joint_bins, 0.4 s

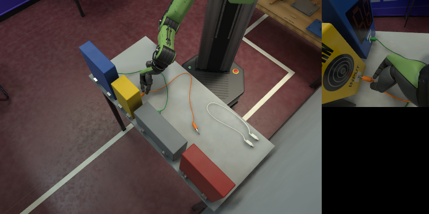R joints 14 27 103 -106 144, 514 -402 53, 66 -6 -75, -58 -67 -46, 4, tips 15 32 125, 16 60 126, 6 43 74, -10 40 65. Torso joints 680. Camera 1059 -226 1029, -43 -8 -90, -13 99 -3

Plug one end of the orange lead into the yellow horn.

130 128 124 130 127 0 128 133 128 129 122 128 128 128 128 128 128 128 128
